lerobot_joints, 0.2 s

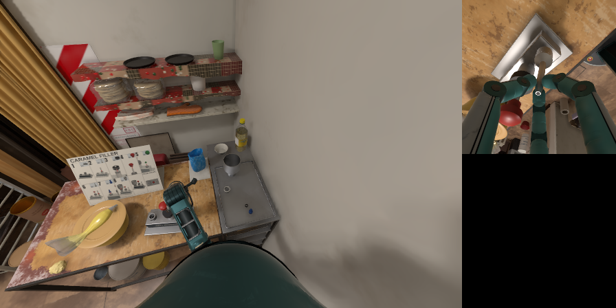R joints -35 9 112 -5 -79 -160, 416 247 1025, -1 17 -99, -96 -29 -4, 10, tips 0 -13 153, 12 7 153, -11 7 153. Torso joints 840. Base. Head 0 48. Camera 109 -1 1733, 67 0 -74, 0 -100 0
{"j1.pos": -34.8, "j2.pos": 9.2, "j3.pos": 112.5, "j4.pos": -5.0, "j5.pos": -79.0, "j6.pos": -159.9, "grip.pos": 7, "thumb_x.pos": 0.0, "thumb_y.pos": -13.0, "thumb_z.pos": 153.4, "index_x.pos": 11.7, "index_y.pos": 6.8, "index_z.pos": 152.6, "middle_x.pos": -11.5, "middle_y.pos": 6.6, "middle_z.pos": 153.1, "t1.pos": 839.6, "forward.pos": 0.0, "left.pos": 0.0, "turn_left.pos": 0.0, "pan.pos": 0.1, "tilt.pos": 48.0}

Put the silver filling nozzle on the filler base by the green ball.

{"j1.pos": -34.4, "j2.pos": 9.0, "j3.pos": 112.5, "j4.pos": -4.0, "j5.pos": -78.5, "j6.pos": -161.0, "grip.pos": 3, "thumb_x.pos": 0.0, "thumb_y.pos": -9.0, "thumb_z.pos": 150.7, "index_x.pos": 7.4, "index_y.pos": 3.9, "index_z.pos": 150.4, "middle_x.pos": -5.9, "middle_y.pos": 3.1, "middle_z.pos": 150.6, "t1.pos": 839.6, "forward.pos": 0.0, "left.pos": 0.0, "turn_left.pos": 0.0, "pan.pos": 0.2, "tilt.pos": 48.0}
